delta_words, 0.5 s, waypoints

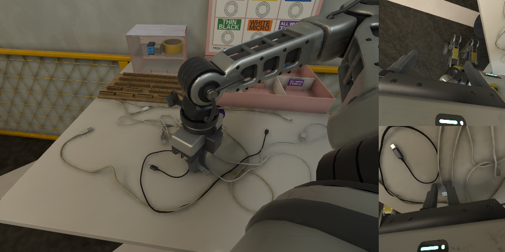R 18 345 255, 0 100 0, 60 0 80, 21. L -377 -48 -146, 0 100 0, 77 0 64, 110. Base. Head -40 42. Camera 364, 0 67 74, 100 0 0

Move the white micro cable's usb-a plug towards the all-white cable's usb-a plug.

R down 6 tipaway 0 close 21 L right 0 tipaway 0 B500500500
